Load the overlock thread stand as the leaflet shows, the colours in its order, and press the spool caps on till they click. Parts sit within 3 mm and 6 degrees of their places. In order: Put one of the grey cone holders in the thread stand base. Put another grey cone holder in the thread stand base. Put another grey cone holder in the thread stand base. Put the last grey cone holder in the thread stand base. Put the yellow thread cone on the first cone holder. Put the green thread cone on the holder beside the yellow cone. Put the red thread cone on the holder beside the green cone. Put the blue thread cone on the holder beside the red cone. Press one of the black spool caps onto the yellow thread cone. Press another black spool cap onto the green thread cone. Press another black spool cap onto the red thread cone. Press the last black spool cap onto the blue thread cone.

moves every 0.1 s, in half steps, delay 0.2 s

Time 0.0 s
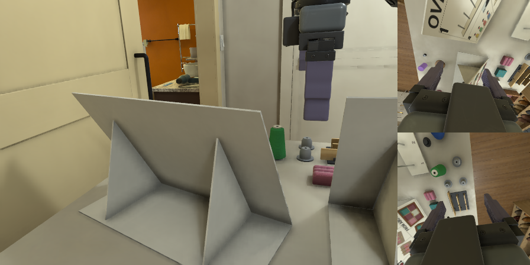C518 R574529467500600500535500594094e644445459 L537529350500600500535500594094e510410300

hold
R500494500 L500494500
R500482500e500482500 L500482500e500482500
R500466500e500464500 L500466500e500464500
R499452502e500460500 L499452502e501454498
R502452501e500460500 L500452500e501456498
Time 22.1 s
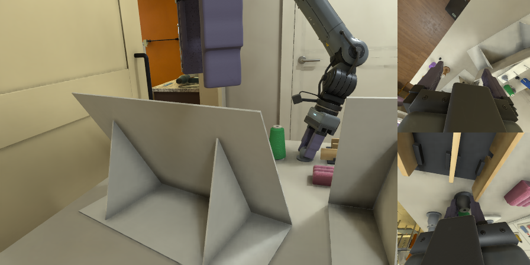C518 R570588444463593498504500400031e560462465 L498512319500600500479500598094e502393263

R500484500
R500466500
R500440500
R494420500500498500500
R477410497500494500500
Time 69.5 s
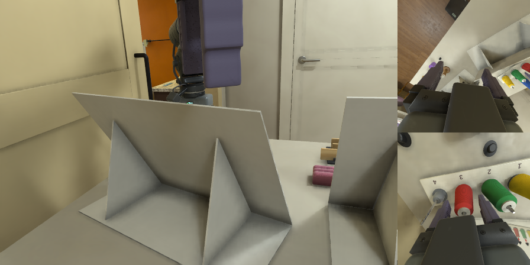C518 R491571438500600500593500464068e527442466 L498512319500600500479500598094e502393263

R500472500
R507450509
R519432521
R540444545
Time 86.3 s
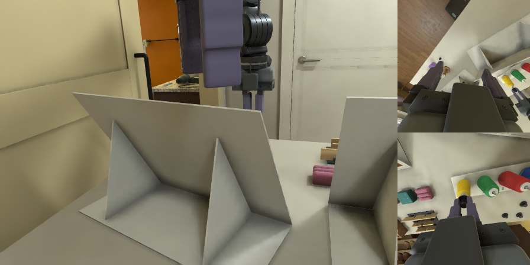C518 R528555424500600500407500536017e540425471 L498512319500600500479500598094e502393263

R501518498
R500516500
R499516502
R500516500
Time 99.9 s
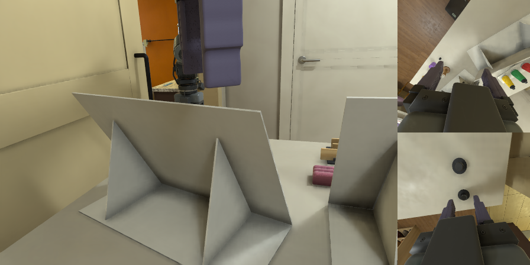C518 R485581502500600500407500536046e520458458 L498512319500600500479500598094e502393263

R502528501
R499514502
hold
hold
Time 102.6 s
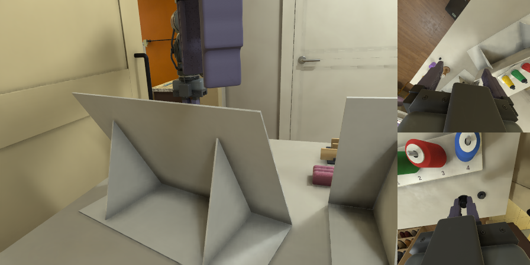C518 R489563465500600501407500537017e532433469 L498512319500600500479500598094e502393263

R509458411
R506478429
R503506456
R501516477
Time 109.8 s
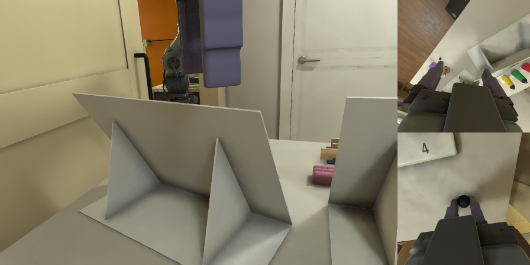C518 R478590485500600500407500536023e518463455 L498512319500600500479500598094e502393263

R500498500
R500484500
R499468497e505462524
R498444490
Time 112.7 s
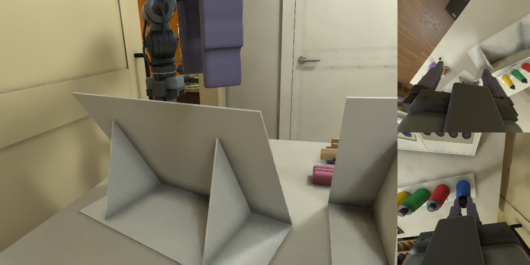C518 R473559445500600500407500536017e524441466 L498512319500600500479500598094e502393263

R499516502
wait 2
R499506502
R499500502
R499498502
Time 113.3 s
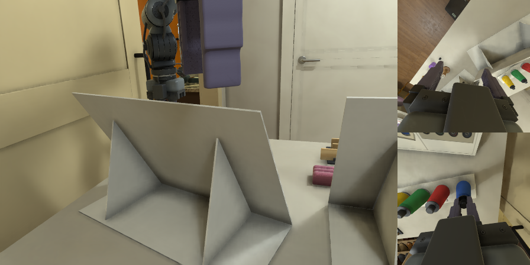C518 R473561446500600500407500536017e524441465 L498512319500600500479500598094e502393263

hold
hold
R499498502500500500525
hold
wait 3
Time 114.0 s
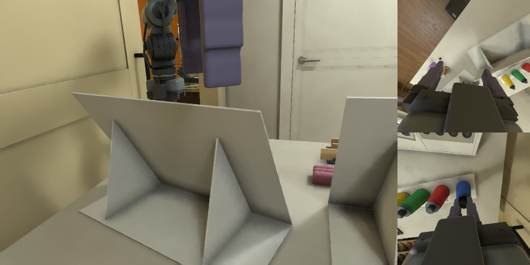C518 R473561446500600500407500536017e524441465 L498511319500600500479500598094e502393263

hold
hold
hold
R501492498
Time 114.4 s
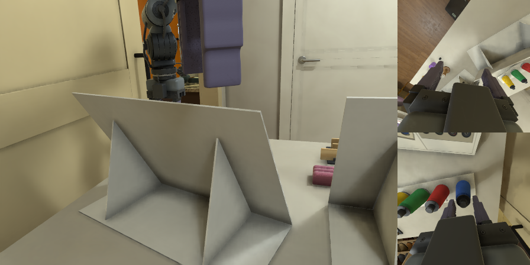C518 R473560446500600500407500536042e524441465 L498512319500600500479500598094e502393263

R501478498
R497456501
R497432501
R499418502
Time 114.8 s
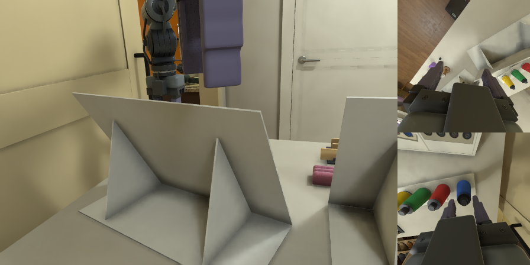C518 R473557445500600500407500536042e525440466 L498512319500600500479500598094e502393263

R502414501
R500426500
R500448500
R500472500
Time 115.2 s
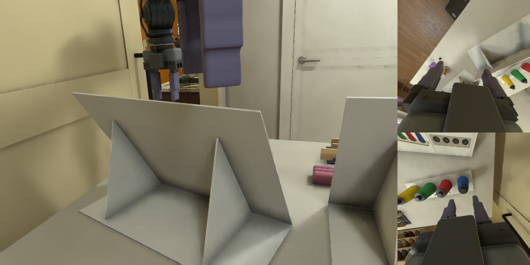C518 R473541446500600500407500536042e530431469 L498512319500600500479500598094e502393263

R498488499
hold
hold
hold
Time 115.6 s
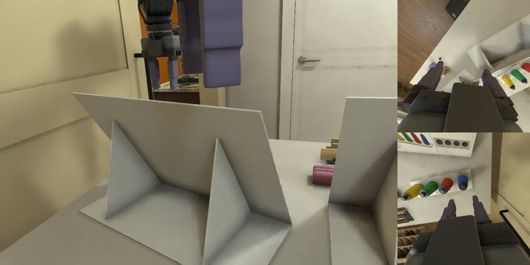C518 R472533446500600500407500536042e532428470 L498512319500600500479500598094e502393263

hold
hold
hold
hold
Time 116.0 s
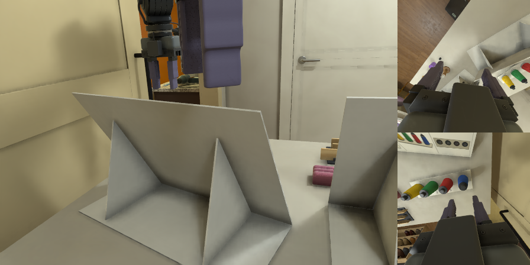C518 R472534446500600500407500536042e532428470 L498512319500600500479500598094e502393263

hold
hold
hold
hold
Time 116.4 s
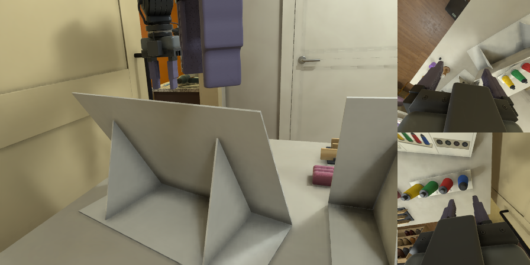C518 R472534446500600500407500536042e532428470 L498512319500600500479500598094e502393263

done
